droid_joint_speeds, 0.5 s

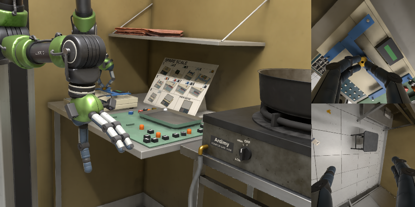R joints 35 -22 118 0 -100 0, 335 -398 148, 48 -34 -81, 66 -47 58, 126, tips 0 -75 146, 12 74 147, -12 74 147. L joints 100 21 64 39 -91 80, 62 726 110, -2 1 -100, 100 2 -1, 7, tips 0 11 144, 12 -13 146, -12 -12 146. Torso joints 844. Base. Camera 498 -1076 423, -8 97 -21, 99 9 5

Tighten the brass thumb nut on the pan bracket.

[0.00, 0.00, 0.00, 0.00, 0.00, 0.00, 0.00, 0.000, 0.000, 0.000, 0.000, 0.000, 0.000, 0.000, 0.000, 0.000, -0.11, 0.27, -0.41, -0.57, -0.50, -1.22, 0.90, 0.000, 0.016, 0.004, 0.000, -0.014, 0.002, 0.000, -0.012, 0.002, 0.000, 0.000, 0.000, 0.000]
